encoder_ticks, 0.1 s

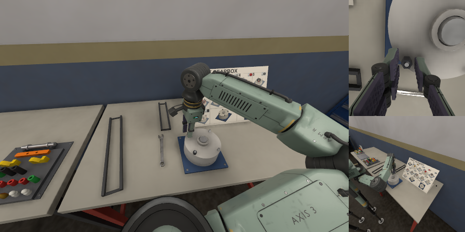R joints 86 106 -69 125 115 -97 127, 563 -121 96, 0 0 -100, -99 -10 0, 21. Torso joints 614. Base. Head -8 42. Camera 239 -12 490, 73 -10 -67, -14 -99 0
3029,3249,1262,3467,3356,940,3496,21,614,0,0,2048,1956,2527

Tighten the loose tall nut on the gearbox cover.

3023,3223,1279,3471,3347,912,3161,28,612,0,0,2048,1957,2527
